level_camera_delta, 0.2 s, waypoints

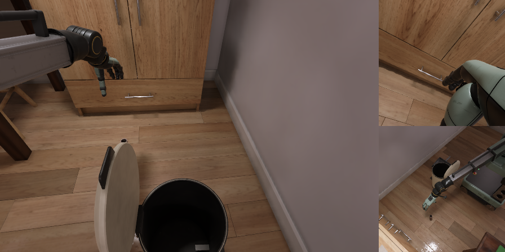R -273 425 637, 0 100 0, 6 0 100, 96, tips 15 -12 123, 21 106 124, 4 106 125, -13 107 122. Camera 900, 5 70 71, 100 -7 0

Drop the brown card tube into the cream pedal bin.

R500535500
